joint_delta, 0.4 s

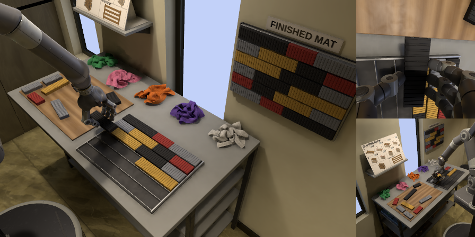R joints 15 22 15 125 -12 25 -17, 545 3 103, 20 5 -98, 95 24 21, 39, tips 0 -32 175, 30 31 178, 0 30 177, -30 30 178. Torso joints 730. Base. Camera 292 -976 955, 42 62 -66, 83 -55 1

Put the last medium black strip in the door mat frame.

R669532546471536489334485t500521493i500488497m500489497r500488497 B500500500
